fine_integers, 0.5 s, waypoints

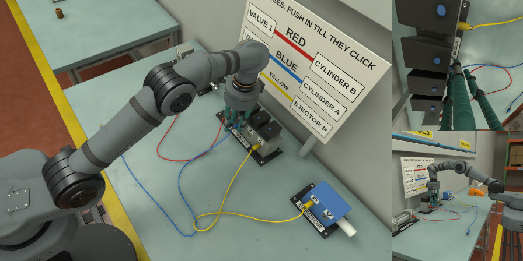R 702 -34 54, 0 0 -100, -59 -81 0, 34. Base. Camera 282 -383 787, 34 45 -83, 82 -56 3
70240,-3411,5385,29886,-9660,-25,3378,0,0,0

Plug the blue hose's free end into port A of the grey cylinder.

67113,-3429,8425,30423,-8488,1467,3375,0,-19,-2
